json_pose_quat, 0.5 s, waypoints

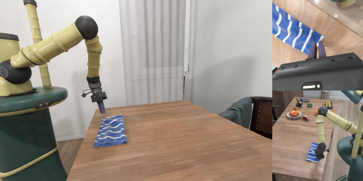R 230 331 55, 28 -2 -96, -96 6 -28, 8. Camera 847 -145 339, -57 80 -21, 82 57 -5
{"arm": {"position": [0.230, 0.331, 0.055], "rotation": [0.097, -0.677, 0.722, -0.104], "gripper": 0.008}}

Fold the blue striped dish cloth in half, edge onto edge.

{"arm": {"position": [0.247, 0.332, 0.056], "rotation": [0.017, -0.684, 0.729, -0.019], "gripper": 0.000}}
